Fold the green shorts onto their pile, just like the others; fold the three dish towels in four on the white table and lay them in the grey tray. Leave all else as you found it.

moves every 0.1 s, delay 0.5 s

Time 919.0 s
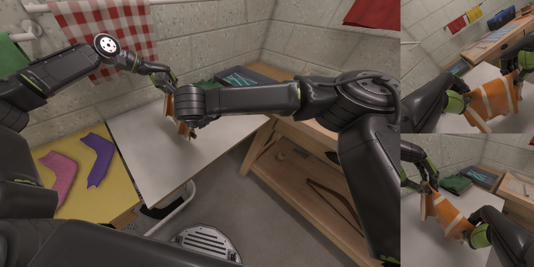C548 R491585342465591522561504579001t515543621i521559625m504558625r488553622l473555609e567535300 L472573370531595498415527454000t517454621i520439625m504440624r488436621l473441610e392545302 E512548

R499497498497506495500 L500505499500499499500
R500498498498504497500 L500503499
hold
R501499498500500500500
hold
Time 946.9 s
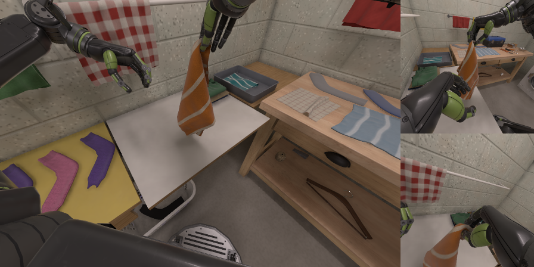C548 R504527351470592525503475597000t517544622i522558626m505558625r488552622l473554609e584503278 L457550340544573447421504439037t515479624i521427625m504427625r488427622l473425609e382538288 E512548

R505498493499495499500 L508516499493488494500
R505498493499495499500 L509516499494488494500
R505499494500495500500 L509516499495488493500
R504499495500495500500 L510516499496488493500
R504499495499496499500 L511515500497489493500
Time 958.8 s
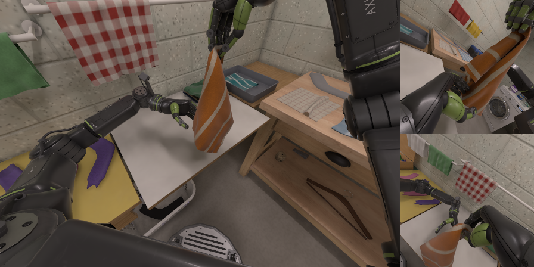C548 R512527338479597494420486559000t518544622i522558626m505558625r488552622l473554609e582539297 L494580335552521417415500447042t515481624i521425625m504425625r488424622l472422609e402581304 E512548

L502498508500502501500
L506498508500503500500t500504500i500496500m500497500r500496500l500497500
L510499509500504500500
L512499509500505500500
L510499504500504500500
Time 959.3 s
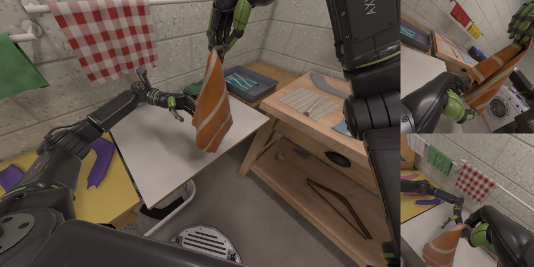C548 R513527338479597494420486559000t518544622i522558626m505558625r488552622l473554609e582539297 L491578342552521417415500447048t515484624i521422625m504422625r488422622l472419609e405580307 E512548

L506499498
L505500492
L506500489
L507501488e495500497
L507500488
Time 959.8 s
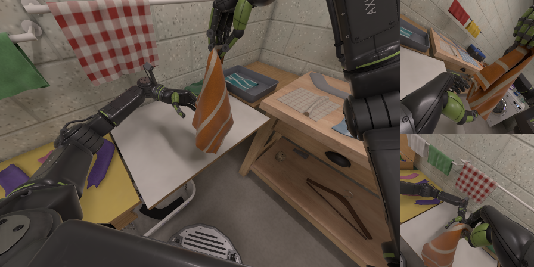C548 R513527338479598494420486559000t518544622i522558626m505558625r488552622l473554609e582539297 L494578348546520414412500453056t515488624i521418625m504418625r488417622l472416609e414579313 E512548

L506500489
L505500490
L504500491
L503500492t500499500i500501500r500501500
L502500492
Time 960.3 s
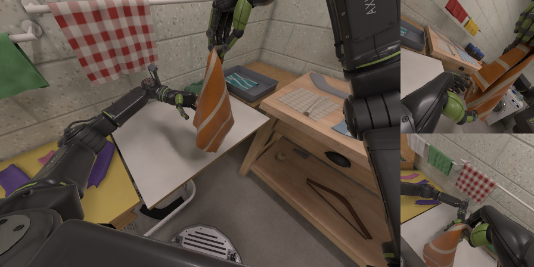C548 R512527338479598494420486559000t518544622i522558626m505558625r488552622l473554609e582539297 L497579345545521413411500454056t515489624i521418625m504418625r488417622l472416609e414579313 E512548

L501499493t500498500l500501500
L500499493t500499500i500501500m500501500
L500499493t500499500r500505500l500505500
L500499494t500494500i500503500m500502500r500506500l500506500
L500499495t500499500i500501500m500501500r499500500l500499500
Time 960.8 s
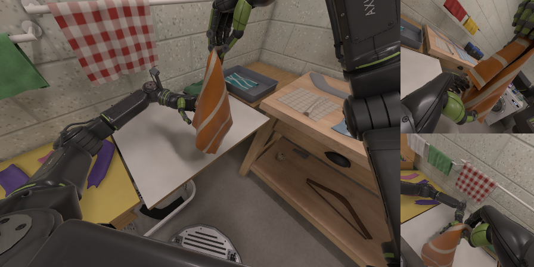C548 R512528338479597494420486559000t518544622i522558626m505558625r488552622l473554609e582539297 L499580340545521413411500454056t515489624i521418625m504418625r488417622l472416609e411581311 E512548

L500499496r500497500l500497500
hold
hold
L501499499t500501500
hold
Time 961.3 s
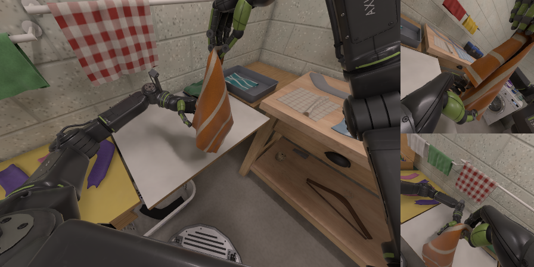C548 R512528338479597494420486559000t518544622i522558626m505558625r488552622l473554609e582539297 L499580337545521413411500454052t515486624i521420625m504419625r488422622l472420609e409581309 E512548

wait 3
L500503498t500499500i500501500m500501500r500501500l500501500
L499506498t500495500i500505500m500505500r500505500l500504500
L498506497
L497502497t500495500i500505500m500505500r500505500l500509500
L497500496t500496500i500505500m500505500r500505500l500504500
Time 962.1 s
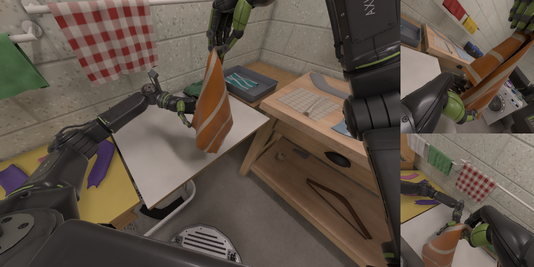C548 R512528338479597494420486559000t518544622i522558626m505558625r488552622l473554609e582539297 L499580336545520413411500454052t515487624i521420625m504420625r488419622l472418609e409581309 E512548

L498498495t500491500i500505500m500505500r500506500l500508500
L500496494t500491500i500505500m500505500r500505500l500504500
L500495495t500492500i500510500m500510500r500510500l500505500
L500496496t500496500i500505500m500505500r500505500l500506500
L500496497t500491500i500506500m500506500r500509500
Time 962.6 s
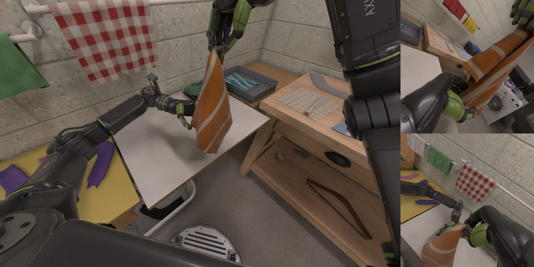C548 R512528338479597494420486559000t518544622i522558626m505558625r488552622l473554609e582539297 L498582335545520413411500454041t515481624i521426625m504425625r488425622l472425610e408582308 E512548

Lt500496500i500505500m500506500l500506500
L500498498t500495500i500505500r500505500l501506500
Lt500496500i500506500m500506500r500506500l501506500
Lt500495500i500506500m500506500r500505500l500506500
Lt500495500i500506500m500506500r500506500l500506500
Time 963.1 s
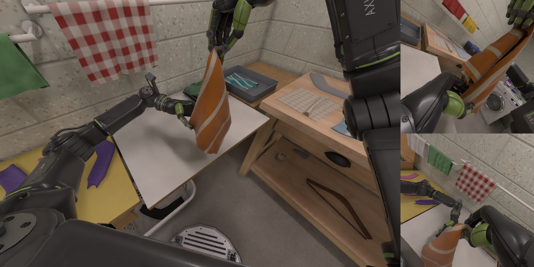C548 R512528338479597494420486559000t518544622i522558626m505558625r488552622l473554609e582539297 L497581334545520413411500454021t515471625i521436625m504435626r488435622l472433610e406582307 E512548

Lt500495500i500506500m500506500r500506500l500506500
Lt500495500i500506500m500506500r500506500l500506499
Lt500493499i500507498m500506499r500506500l500506499
Lt500491499i500507498m500506499
Lt501486496i499508498m500504498
